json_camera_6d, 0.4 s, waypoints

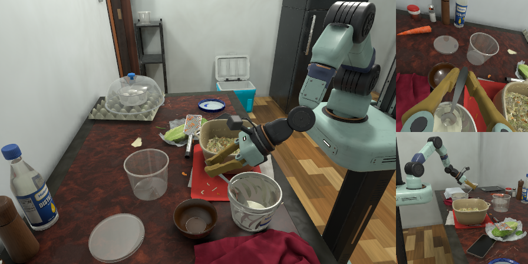R 35 83 582, -79 49 37, 10 -49 86, 13. Camera 1281, -1 -86 -51
{"arm": {"position": [0.035, 0.083, 0.582], "rotation": [-0.611, -0.715, -0.340, 0.097, -0.494, 0.864], "gripper": 0.013}}

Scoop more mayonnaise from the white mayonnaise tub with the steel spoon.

{"arm": {"position": [0.034, 0.085, 0.584], "rotation": [-0.615, -0.712, -0.339, 0.093, -0.492, 0.865], "gripper": 0.000}}
